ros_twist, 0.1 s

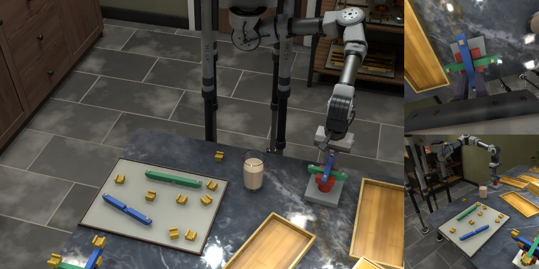R 677 261 132, 0 0 -100, -35 -94 0, 15. Base. Camera 1881 -45 1358, -73 -6 -68, -5 100 -4

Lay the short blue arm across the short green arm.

twist: {linear: {x: 0.005, y: 0.001, z: -0.005}, angular: {x: 0.00, y: 0.00, z: 0.00}}
gripper: {position: 0.008}
cmd_vel: {linear: {x: 0.000, y: 0.000}, angular: {z: 0.00}}
